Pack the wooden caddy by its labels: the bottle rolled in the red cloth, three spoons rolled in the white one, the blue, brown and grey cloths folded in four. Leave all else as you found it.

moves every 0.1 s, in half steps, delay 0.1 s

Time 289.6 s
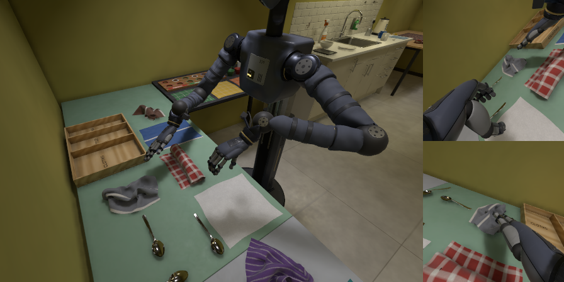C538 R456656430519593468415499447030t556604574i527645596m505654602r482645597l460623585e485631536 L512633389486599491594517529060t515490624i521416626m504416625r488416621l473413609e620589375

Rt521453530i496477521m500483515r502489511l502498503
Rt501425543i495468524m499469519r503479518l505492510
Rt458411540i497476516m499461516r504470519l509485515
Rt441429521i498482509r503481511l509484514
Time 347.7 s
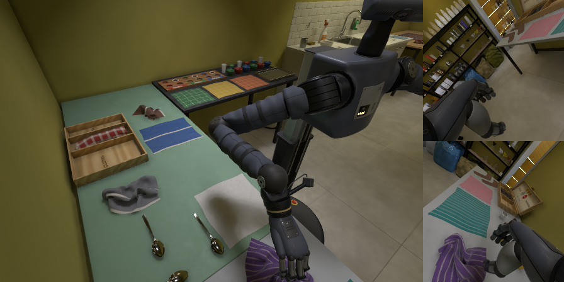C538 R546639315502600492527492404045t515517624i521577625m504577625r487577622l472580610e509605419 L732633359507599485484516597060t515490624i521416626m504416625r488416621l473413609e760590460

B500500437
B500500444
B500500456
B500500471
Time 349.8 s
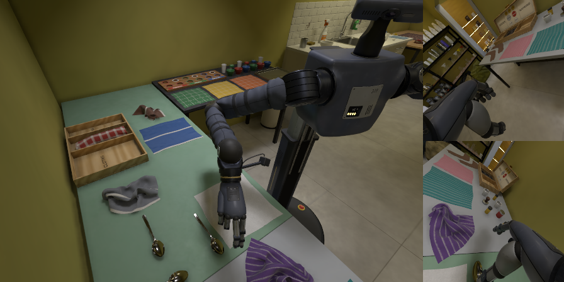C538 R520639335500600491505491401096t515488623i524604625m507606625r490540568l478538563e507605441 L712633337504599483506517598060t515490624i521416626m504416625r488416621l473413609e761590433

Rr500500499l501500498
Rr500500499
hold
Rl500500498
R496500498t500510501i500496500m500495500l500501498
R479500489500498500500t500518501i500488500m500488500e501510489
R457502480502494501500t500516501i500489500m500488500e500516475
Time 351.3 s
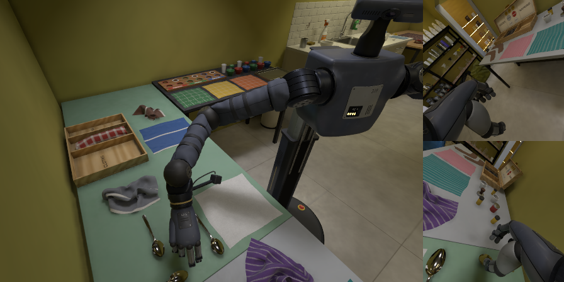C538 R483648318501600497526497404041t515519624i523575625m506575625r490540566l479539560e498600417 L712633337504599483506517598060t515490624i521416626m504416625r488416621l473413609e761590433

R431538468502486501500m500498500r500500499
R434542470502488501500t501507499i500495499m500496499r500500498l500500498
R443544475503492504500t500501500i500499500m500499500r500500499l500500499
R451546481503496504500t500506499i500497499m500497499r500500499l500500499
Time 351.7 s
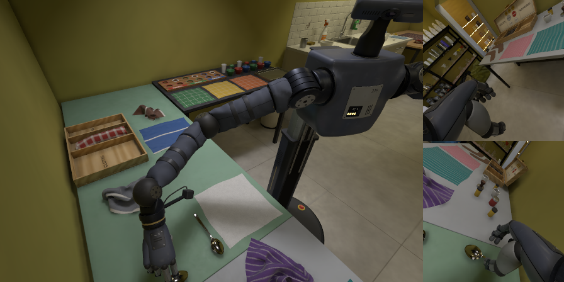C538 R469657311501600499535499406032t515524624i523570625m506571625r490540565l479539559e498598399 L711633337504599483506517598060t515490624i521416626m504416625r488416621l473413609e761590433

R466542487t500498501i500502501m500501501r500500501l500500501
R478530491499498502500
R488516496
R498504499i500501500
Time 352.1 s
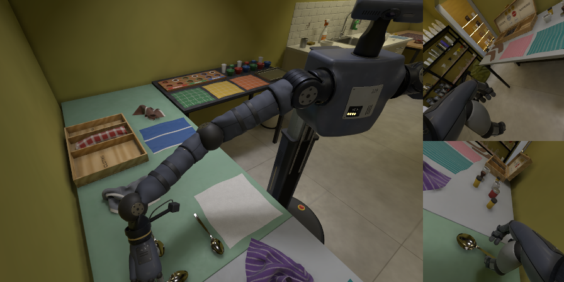C538 R464664309500600500537499407035t515522625i523572626m506572626r490540566l478539559e501599389 L711633337504599483506516598060t515490624i521416626m504416625r488416621l473413609e761590433

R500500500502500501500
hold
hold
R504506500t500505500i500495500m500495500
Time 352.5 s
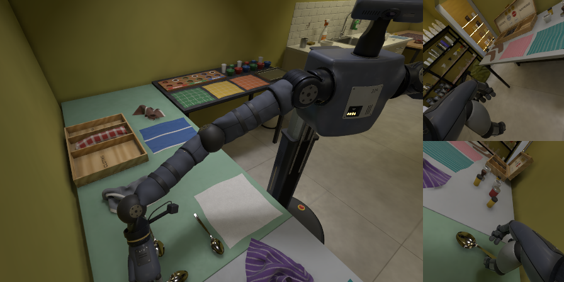C538 R464664309500600500537500407036t515522625i524573626m506572626r490540566l478539559e501599389 L712633337504599483506517598060t515490624i521416626m504416625r488416621l473413609e761590433

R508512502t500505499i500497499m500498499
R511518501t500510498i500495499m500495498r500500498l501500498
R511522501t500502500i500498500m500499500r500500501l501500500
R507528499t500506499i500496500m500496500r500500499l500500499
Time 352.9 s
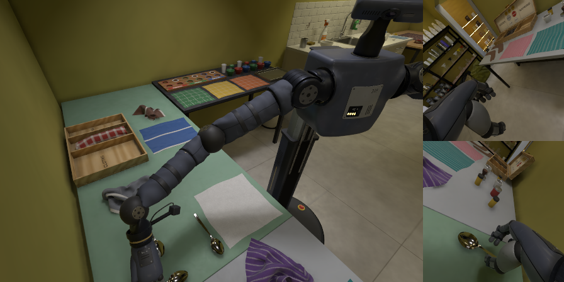C538 R465667309500600500537500407024t515529623i524568625m506568624r490540565l479539559e502601389 L711633337504599483506517598060t515490624i521416626m504416625r488416621l473413609e761590433

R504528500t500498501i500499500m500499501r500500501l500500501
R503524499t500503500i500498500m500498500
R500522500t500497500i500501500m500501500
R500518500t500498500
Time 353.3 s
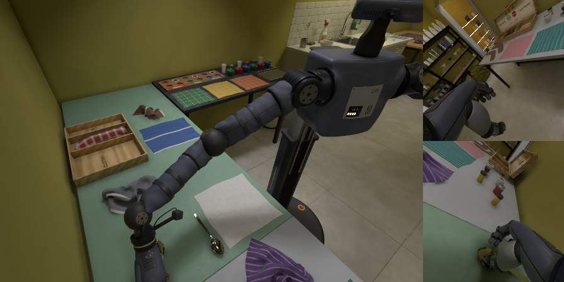C538 R466673309500600500537500407020t515530624i524566625m506566625r490540566l479539559e504604387 L711633337504599483506517598060t515490624i521416626m504416625r488416621l473413609e761590433

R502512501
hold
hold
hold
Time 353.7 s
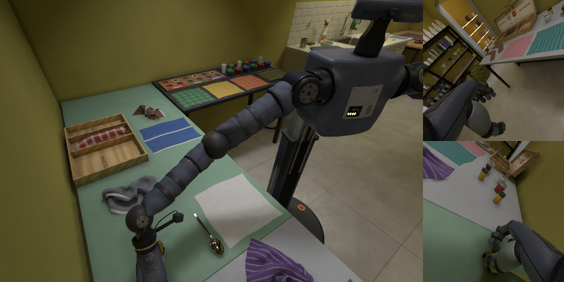C538 R466675309500600500537500407024t515528624i524567625m506567625r490540566l479539559e505604386 L712633337504599483506517598060t515490624i521416626m504416625r488416621l473413609e761590433

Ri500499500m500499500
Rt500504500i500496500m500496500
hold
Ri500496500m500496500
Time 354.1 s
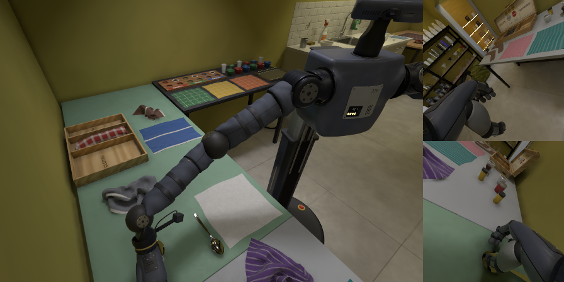C538 R466675309500600500537500407020t515530624i524564625m506564625r490540566l479539559e505604386 L712633337504599483506517598060t515490624i521416626m504416625r488416621l473413609e761590433

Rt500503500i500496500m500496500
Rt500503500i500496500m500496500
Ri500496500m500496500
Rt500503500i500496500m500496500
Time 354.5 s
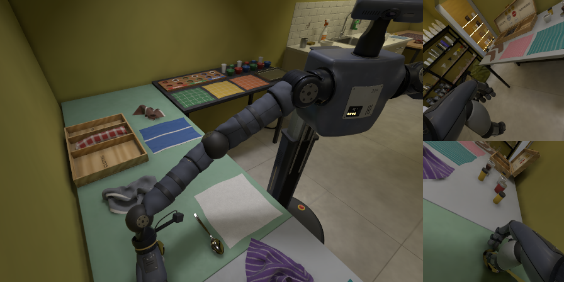C538 R466675309500600500537500407010t515534624i524559625m506559625r490540566l479539559e505604386 L712633337504599483506517598060t515490624i521416626m504416625r488416621l473413609e761590433

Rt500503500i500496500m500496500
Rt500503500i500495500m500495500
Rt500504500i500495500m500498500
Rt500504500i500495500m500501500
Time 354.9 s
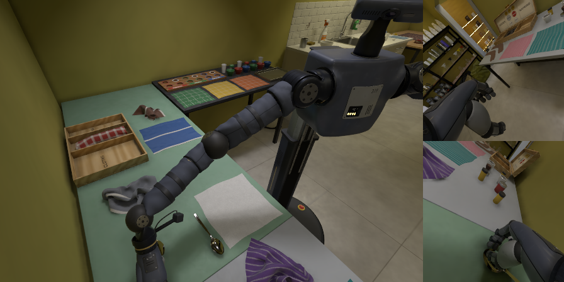C538 R466675309500600500537500407004t515536624i524554625m506555626r490540566l479539559e505604386 L712633337504599483506517598060t515490624i521416626m504416625r488416621l473413609e761590433

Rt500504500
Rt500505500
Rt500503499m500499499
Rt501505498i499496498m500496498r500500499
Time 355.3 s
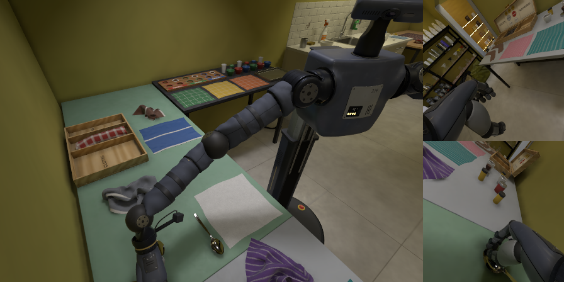C538 R466675309500600500537500407000t515539625i524552626m506557626r490540566l479539559e505604386 L712633337504599483506517598060t515490624i521416626m504416625r488416621l473413609e761590433

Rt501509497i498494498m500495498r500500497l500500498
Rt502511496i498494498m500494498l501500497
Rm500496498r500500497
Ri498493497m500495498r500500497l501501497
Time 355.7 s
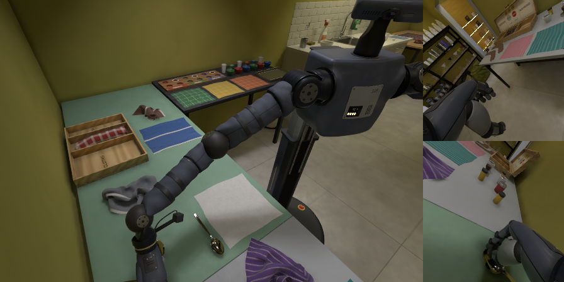C538 R466675309500600500537500407000t515541624i524551626m506555625r490540563l479539557e505604386 L712633337504599483506517598060t515490624i521416626m504416625r488416621l473413609e761590433

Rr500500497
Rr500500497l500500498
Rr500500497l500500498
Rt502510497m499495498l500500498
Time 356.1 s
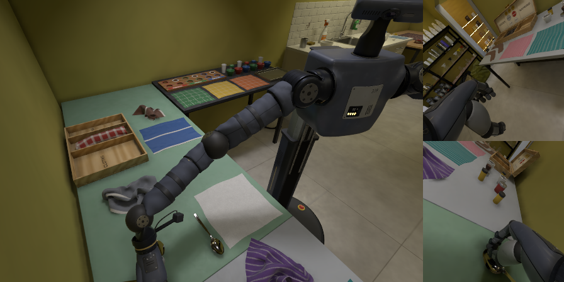C538 R466675309500600500537500407000t515541624i523551625m507555625r490540560l479540554e505604386 L712633337504599483506517598060t515490624i521416626m504416625r488416621l473413609e761590433

R500498500t502513495i498492497m499493497r500501498l500501498
R502496501
R501490503t502514495l500501499
R501486503r499501499l500501499
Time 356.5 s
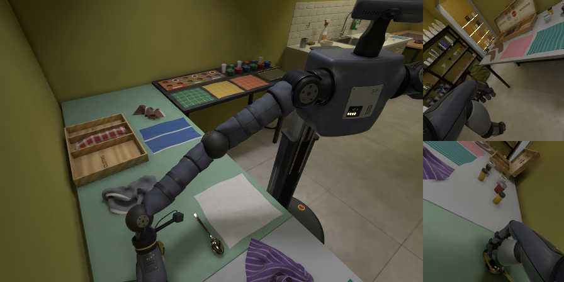C538 R467674309500600500537500407000t514541624i523550625m506554625r491541557l479541552e504604387 L711633337504599483506516598060t515490624i521416626m504416625r488416621l473413609e761590433

R504484502
R505484503
R505484503i498492497r500502499
R505484503
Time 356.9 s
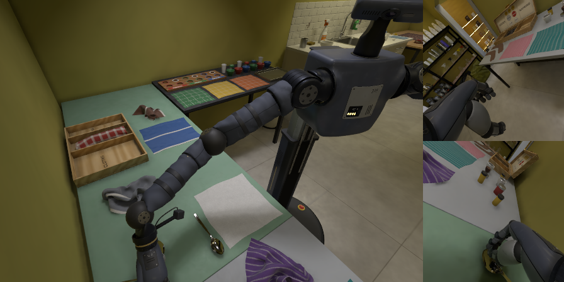C538 R467671310500600500537500407000t514541624i524550626m506554625r490541557l478542551e503603391 L711633337504599483506516598060t515490624i521416626m504416625r488416621l473413609e761590433

R505482503
R504484502e492488516
R504484502e491488513
R504486502e494492511
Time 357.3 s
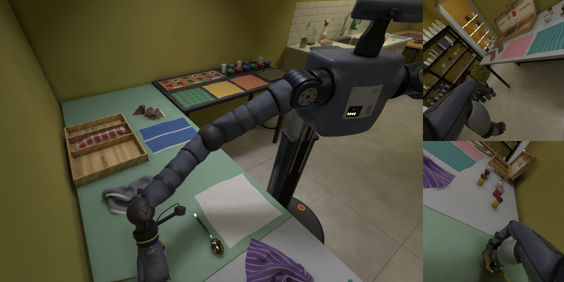C538 R468667311500600500537500407000t514541624i524550626m506554625r490543556l478542551e501601394 L711633337504599483506516598060t515490624i521416626m504416625r488416621l473413609e761590433

R504490502e496496507
R501494503e497496505
hold
hold
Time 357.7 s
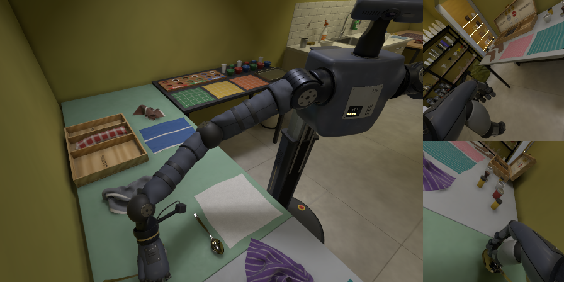C538 R469665311500600500537500407000t514541624i524550626m506554625r490543556l478542551e500600395 L711633337504599483506517598060t515490624i521416626m504416625r488416621l473413609e761590433

hold
R511490508500504500500
R523478517500508500500
R536470526498514499500
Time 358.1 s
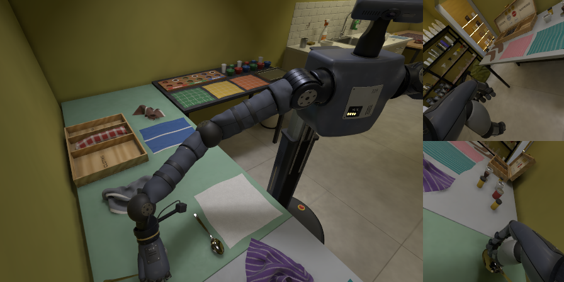C538 R471663313500600500534500406000t514541624i524550626m506554625r490543556l478542551e498599401 L711633337504599483506516598060t515490624i521416626m504416625r488416621l473413609e761590433

R547466531498518499500
R551474536500518500500
R551486536500520500500
R551494536500524500500
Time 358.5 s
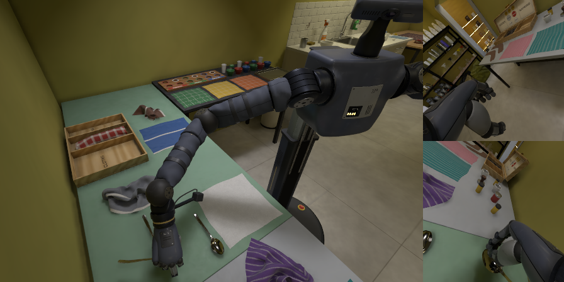C538 R480658319500600500522500402000t514541624i524550625m506554625r490543556l478542551e497598418 L712633337504599483506517598060t515490624i521416626m504416625r488416621l473413609e761590433

R550496538500526500500
R552496538501526498500
R552496538501524498500t503513495e529532553
R552498538500524500500e535542550
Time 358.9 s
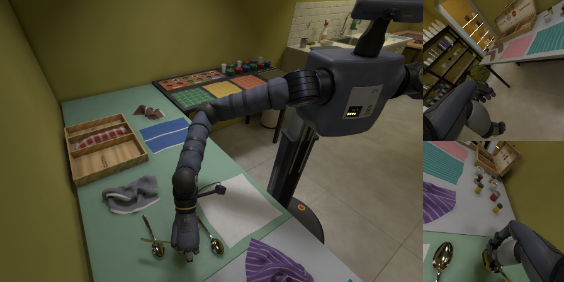C538 R493657329500600500501500400000t514541624i524550625m506554625r490543556l478542551e501601431 L712633337504599483506517598060t515490624i521416626m504416625r488416621l473413609e761590433

R551500536500526500500
R550500538501526498500
R550500538501524498500
R547500536500522500500
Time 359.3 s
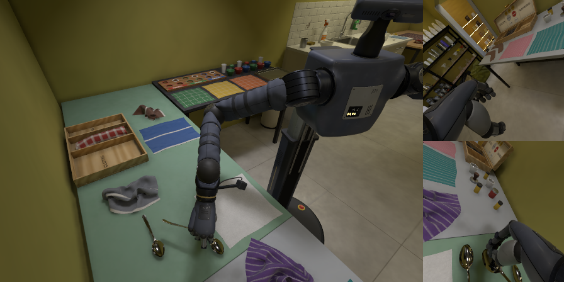C538 R504657337500600499481499402000t514541624i524550625m506554625r490543556l478542551e509608441 L711633337504599483506516598060t515490624i521416626m504416625r488416621l473413609e761590433

R541500530500520500500
R529500522502514501500
R519500515503510499500
R510500507
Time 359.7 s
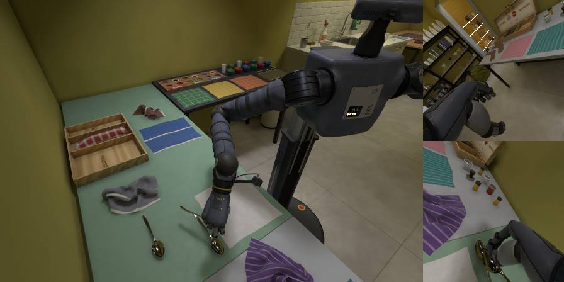C538 R511656342499600499470499404000t514541624i524550625m506554625r490543556l478542551e515613446 L712633337504599483506517598060t515490624i521416626m504416625r488416621l473413609e761590433

R504500502
hold
hold
hold
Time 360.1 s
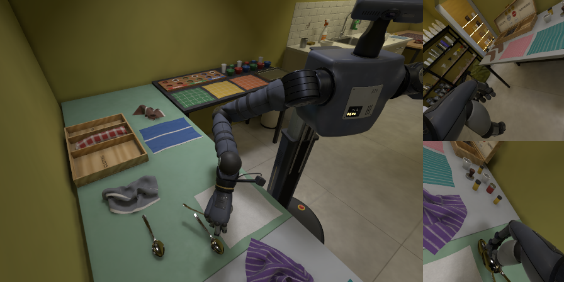C538 R512657342500600500469500405000t514541624i524550625m506554625r490543556l478542551e515613446 L712633337504599483506517598060t515490624i521416626m504416625r488416621l473413609e761590433

R501498498 B500500499
L498500499 B500500498
R503500499 L496500498 B500500497
R504500497 L497500496 B500500496
R503500495 L497500496500502500500 B500500495
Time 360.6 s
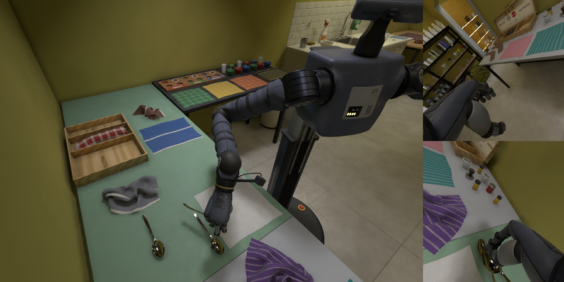C538 R512656343500600500469500405000t514541624i524550625m506554625r490543556l478542551e515613446 L710633336503599483506517598060t515490624i521416626m504416625r488416621l473413609e761590431

R503500495499498502500 L496500498 B500500493
R505500494 L496500498 B500500493
R509500491500498500500 L496498498 B500500492
R510500489500496500500 L497500496 B500500491
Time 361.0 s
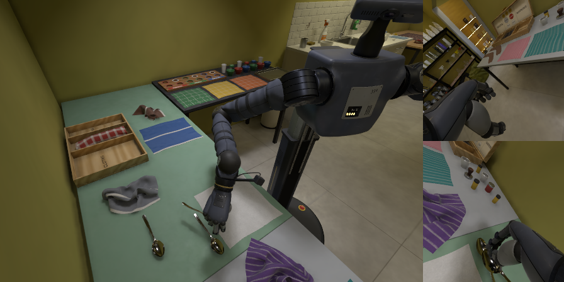C538 R511656343499600499468499405000t514541624i524550625m506554625r490543556l478542551e514614447 L708633334503599483509516598060t515490624i521416626m504416625r488416621l473413609e761591428

R511500488500496500500 L497500496500502500500 B500500490
R512498486500496500500 L496500498 B500500490
R515500485500496500500 B500500489
R515500485500496500500 L498500499 B500500488
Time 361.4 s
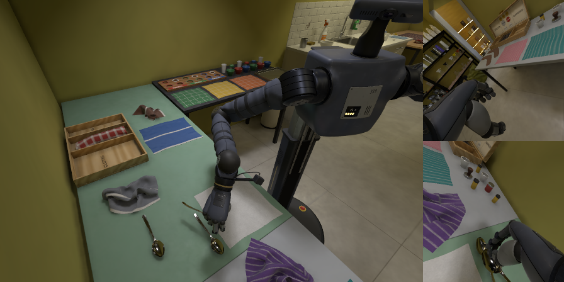C538 R510656344499600499468499405000t514541624i524550625m506554625r490543556l478542551e514614448 L704633331502599483513516598060t515490624i521416626m504416625r488416621l473413609e760592423

R514498482500496500500 L496500498 B500500487
R516500482500496500500 L497500496 B500500486
R517500480500494500500 L497500496500502500500 B500500485
R518500478500494500500 L496500498 B500500484
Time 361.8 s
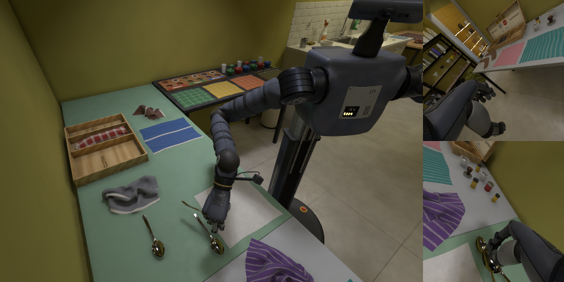C538 R510657345499600500467499406000t514541624i524550625m506554625r490543556l478542551e512615448 L698633327502599483517516597060t515490624i521416626m504416625r488416621l473413609e759592416

R521500477500494500500 B500500484
R522498475500494500500 L498500499 B500500483
R522498475500494500500 B500500482
R523500474500494500500t503513495i498493497m499493496 L496500498 B500500482
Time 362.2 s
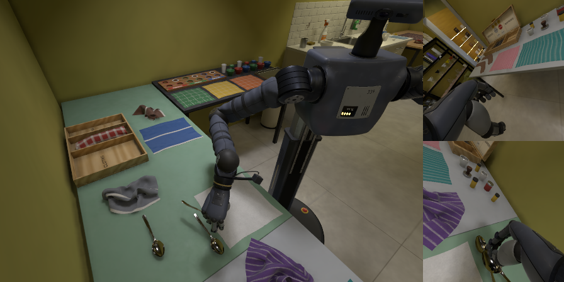C538 R509656345499600500467499406000t514541624i524550625m506554625r490543556l478542551e511616449 L692633323501599483523517596060t515490624i521416626m504416625r488416621l473413609e757593409

R524500472498492499500 B500500481
R524500472498492499500 L498500499 B500500480
R524500472500492500500 L498498499500502500500 B500500480
R526498471500492500500t502511496m500496499 L498498499 B500500480
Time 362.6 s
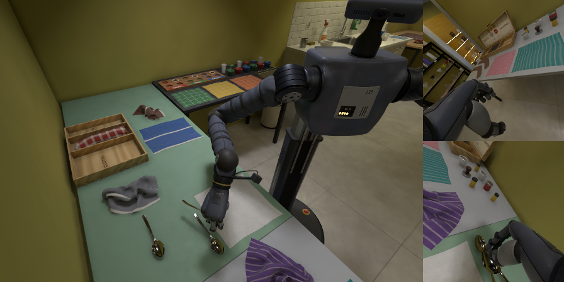C538 R509657346500600499466499406000t515545623i523548625m505551623r490543556l478542551e509617449 L684633319500599483529516594060t515490624i521416626m504416625r488416621l473413609e754593400

R528500467501492498500t502510496 L498500499 B500500479
R528500467501492498500 L496500498 B500500478
R528500467500492500500t502510496m500496498 L496500498 B500500478
R528500467500492500500 B500500477
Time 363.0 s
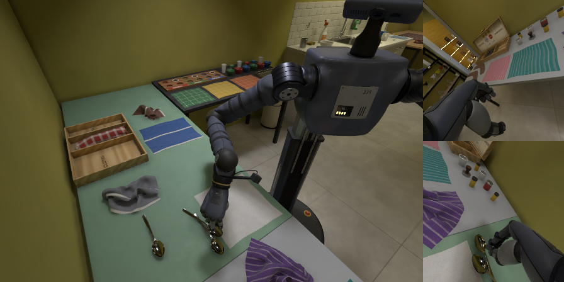C538 R509657346500600500466500406000t514545623i524549625m505551624r490543556l478542551e508619449 L675633315498599483535516592060t515490624i521416626m504416625r488416621l473413609e751594391

R529498466500492500500 L498500499 B500500477
R530498464500492500500 B500500477
R530500464498490499500 B500500476
R530500464498490499500e495504466 L498500499500502500500 B500500476
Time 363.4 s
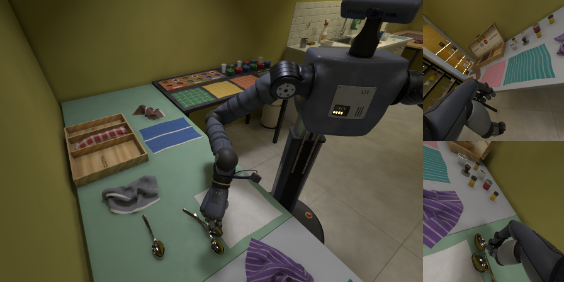C538 R508656346500600500465500406000t514545623i524549625m505551624r490543556l478542551e507620449 L666633312497599483542516589060t515490624i521416626m504416625r488416621l473413609e747594382

R532500465500490500500e495504461 B500500476
R533500463500490500500e499508459 B500500476
R534500461500490500500 B500500475
R532500460500492500500 B500500475
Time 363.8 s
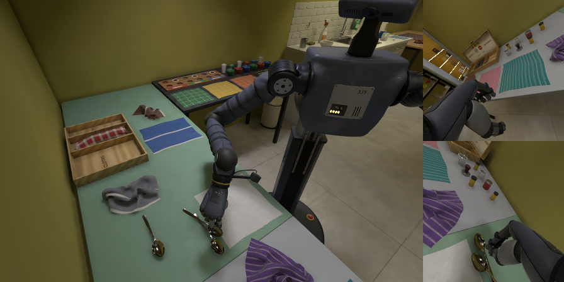C538 R508657347500600500466500406000t514545623i524549625m505551624r490543556l478542551e507622449 L656633309496599483549516586060t515490624i521416626m504416625r488416621l473413609e742594372

R532500460498490499500 B500500475
R533500463498490499500 B500500475
R533500463500490500500 B500500475
R534498461500490500500 B500500476
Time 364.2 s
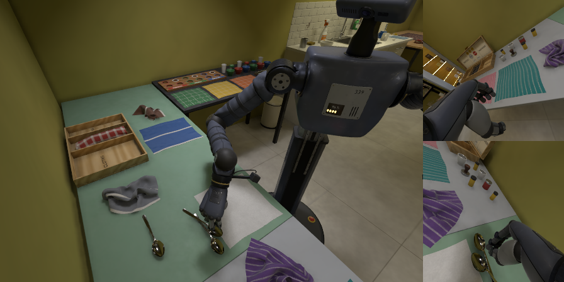C538 R508657347500600500465500406000t514545623i524549625m505551624r490543556l478542551e509625449 L646633307495599484556516581060t515490624i521416626m504416625r488416621l473413609e736594364

R535498459500490500500 B500500476
R535500459500490500500 B500500475
R531500462498490499500 B500500475
R530500464498490499500 B500500476
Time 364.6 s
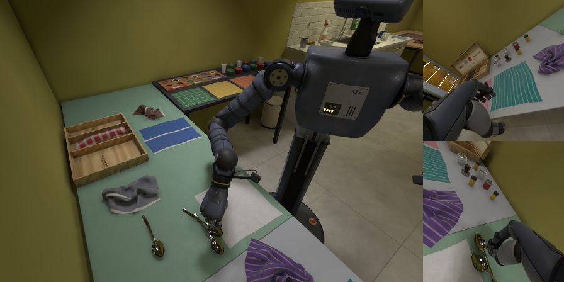C538 R508657347500600500465500406000t514545623i524549625m505551624r490543556l478542551e511628448 L635633305493599484562516577060t515490624i521416626m504416625r488416621l473413609e730594355

R534498461500490500500 B500500476
R534500461500490500500 B500500476
R534500461500492500500 L502500501 B500500477
R531500462500492500500 B500500477
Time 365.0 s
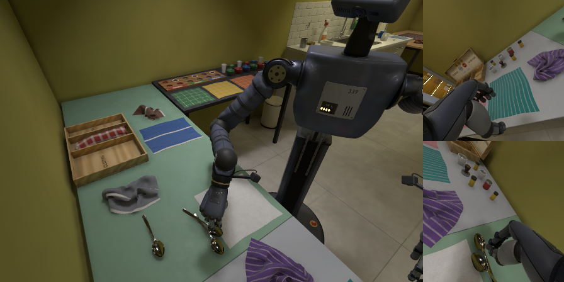C538 R508657347500600500465500406000t514545623i524549625m505551624r490543556l478542551e514629447 L625633305492599485567516572060t515490624i521416626m504416625r488416621l473413609e724594348

R530498464498490499500 B500500477
R530500464500490500500 B500500478
R530500464500492500500 L503498499500498500500 B500500478
R532498465499492502500 B500500479
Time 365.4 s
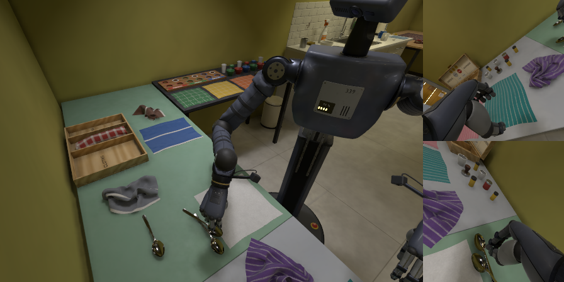C538 R508657346500600500466500406000t514545623i524549625m505551624r490543556l478542551e516630446 L616633305491599485572516567060t515490624i521416626m504416625r488416621l473413609e717593341

R529500466499490502500e501498471 B500500479
R528500467498490499500 L502500501 B500500480
R527500469498492499500 L502500501 B500500480
R528500467500492500500 L502500501 B500500481
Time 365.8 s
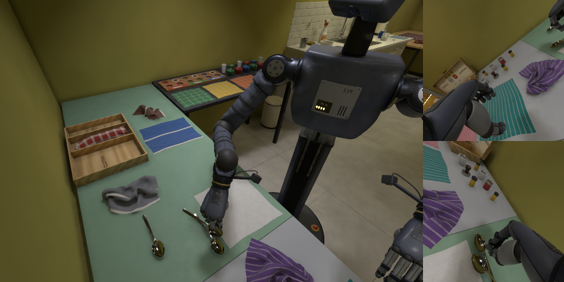C538 R508657346500600499466499406000t514545623i524549625m505551624r490543556l478542551e518630447 L608633306490599486576516563060t515490624i521416626m504416625r488416621l473413609e711593336

R526498468500492500500 L504500500 B500500481
R526498471500492500500 B500500482
R526500471500492500500 L503500499 B500500483
R524500472500494500500 L503500499500498500500 B500500484
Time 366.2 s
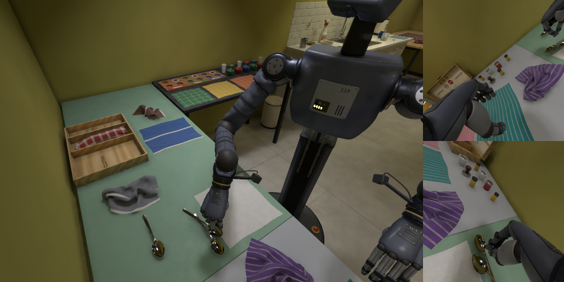C538 R509656346499600500466500406000t514545623i524549625m505551624r490543556l478542551e520630446 L601633307490599487579516559060t515490624i521416626m504416625r488416621l473413609e706593331

R523500474500494500500 L503500499 B500500484
R522500475500494500500 L504500500 B500500485
R522500475498494499500 B500500486
R522498475498494499500 L502500501 B500500487
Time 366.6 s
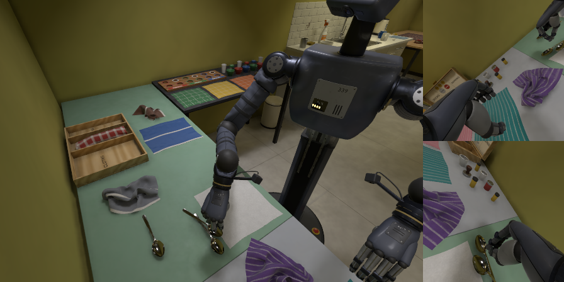C538 R509657345500600500466500406000t514545623i524549625m505551624r490543556l478542551e521630445 L595633308489599487581516556060t515490624i521416626m504416625r488416621l473413609e701592328

R518498478500494500500 L503500499 B500500488
R517500480500494500500 L504500500 B500500489
R516500482500494500500 L504500500500498500500 B500500489
R516500483 L503500499 B500500490
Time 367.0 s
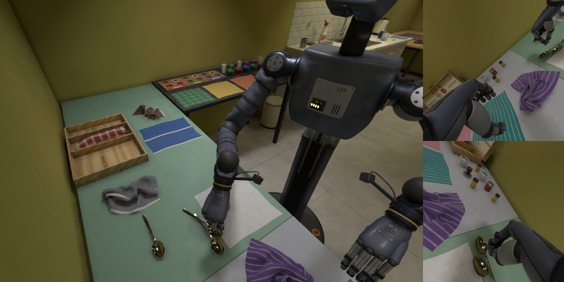C538 R510657344500600500467500405000t514545623i524549625m505551624r490543556l478542551e523630445 L591633309489599487583516553060t515490624i521416626m504416625r488416621l473413609e697592325

R516500483500496500500 L503500499 B500500491
R513500484500496500500 L505500498 B500500492
R512500486500496500500 B500500493
R511500488 L504500500500498500500 B500500494
